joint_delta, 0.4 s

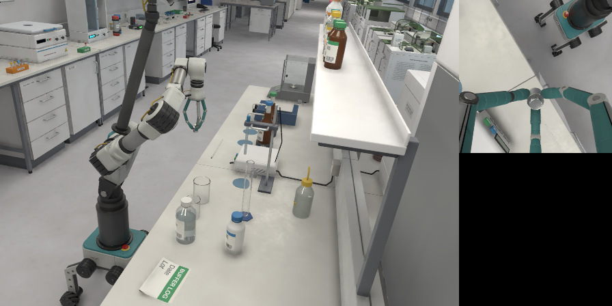R joints 149 10 -70 99 136 -105 -18, 417 110 197, 0 0 -100, -51 86 0, 19, tips 0 -16 198, 13 8 198, -14 8 198. Torso joints 133. Base. Camera 920 -1440 890, -19 87 -45, 97 24 7

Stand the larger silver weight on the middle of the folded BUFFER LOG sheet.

R500498500499500500500486t500514496i478487489m521490491 B501382500
